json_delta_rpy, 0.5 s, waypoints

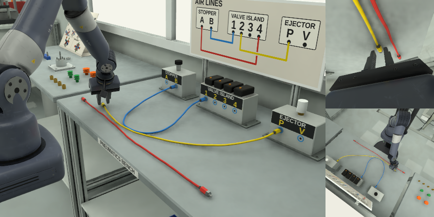R 472 304 27, 12 48 -87, -97 24 0, 25. Base. Camera -59 -823 505, 55 74 -39, 80 -60 -1

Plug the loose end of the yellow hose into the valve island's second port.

{"arm": {"position": {"x": 0.3, "y": -0.3, "z": -11.2}, "rotation": {"roll": -0.1, "pitch": 0.0, "yaw": 0.4}}, "base": {"forward": -0.1, "left": 0.0, "turn_left": 0.0}}
